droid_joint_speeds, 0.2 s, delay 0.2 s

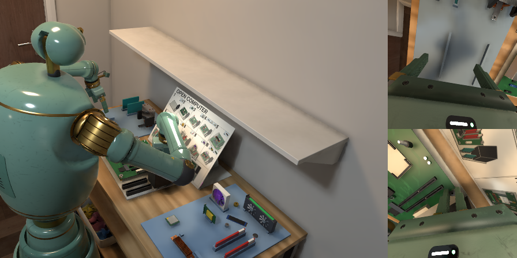R joints 58 31 -64 101 98 -121 50, 464 -144 43, 0 0 -100, 78 -62 0, 14. L joints 50 64 -45 118 96 -104 67, 468 319 123, 25 -4 -97, -17 -98 0, 110. Torso joints 299. Base. Camera -404 -942 964, 68 51 -53, 66 -75 11

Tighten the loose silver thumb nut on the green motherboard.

[0.03, 0.03, -0.02, 0.01, 0.02, 0.05, 2.03, 1.00, 0.01, 0.00, 0.00, 0.01, 0.01, -0.01, 0.02, 0.00, -0.002, 0.000, 0.000, 0.00]
